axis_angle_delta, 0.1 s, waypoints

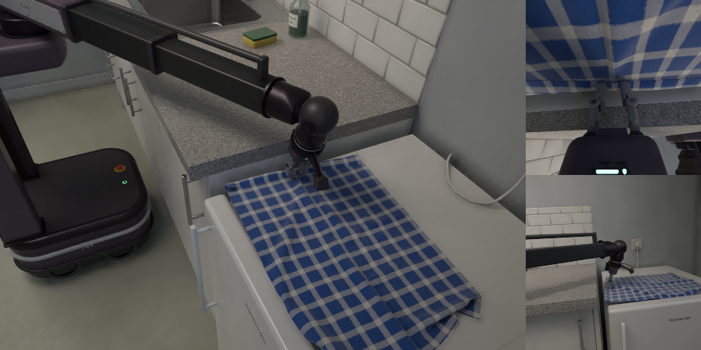R 534 -860 870, 3 33 -94, -100 10 1, 20. Camera 152 -1450 1473, 34 67 -66, 90 -43 3

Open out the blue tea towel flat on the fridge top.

position: 0.1 0.1 -0.5; rotation: -1.00 0.10 0.00 5.2
